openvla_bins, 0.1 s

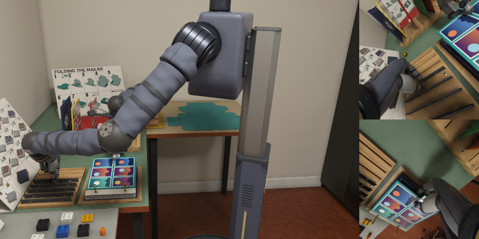R -258 156 1197, 15 79 -59, -13 61 78, 4, tips 15 37 125, 24 56 126, 7 56 127, -10 43 56, -22 42 51. L -458 218 1111, -2 94 35, 12 35 -93, 0, tips 15 -38 124, 16 -56 125, 6 -44 74, -10 -40 66, -21 -40 59. Base. Camera 631, 2 -94 -35

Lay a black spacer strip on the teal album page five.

127 128 133 134 127 129 31 128 126 128 128 130 128 128 131 128 128 128 129 128 128 128 128 128 128 128 128 128 0 128 127 128 128 128 128 128 128 128 128 128 128 128 128 128 128 128 128
